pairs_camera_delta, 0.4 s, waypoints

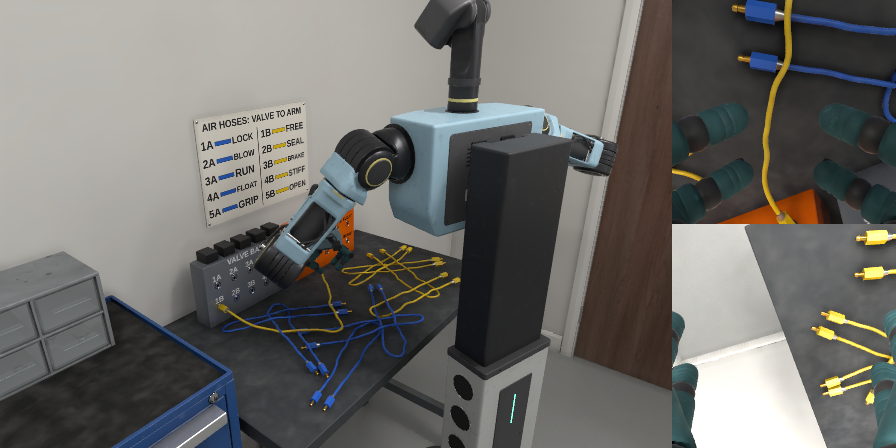R 444 -54 1507, 2 93 37, -84 22 -50, 112, tips 19 -66 131, 19 66 131, -19 66 131, -19 -66 131. L -24 134 1335, 3 93 37, -94 15 -32, 34, tips 19 25 109, 19 -25 109, -19 -25 109, -19 25 110. Base. Camera 1549, -2 -93 -37

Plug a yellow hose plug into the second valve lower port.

R: position x=+1 y=+0 z=+0 rotation rx=+0.0 ry=+0.0 rz=+0.1 thumb thumb_x=+0 thumb_y=+0 thumb_z=+0 index index_x=+0 index_y=+0 index_z=+0 middle middle_x=+0 middle_y=+0 middle_z=+0 ring ring_x=+0 ring_y=+0 ring_z=+0 | L: position x=+1 y=-1 z=+0 rotation rx=+0.0 ry=+0.0 rz=+0.1 grip=-1 thumb thumb_x=+0 thumb_y=-1 thumb_z=+0 index index_x=+0 index_y=+0 index_z=+0 middle middle_x=+0 middle_y=+0 middle_z=+0 ring ring_x=+0 ring_y=+0 ring_z=+0 | base forward=-20 left=-58 turn_left=-4.1
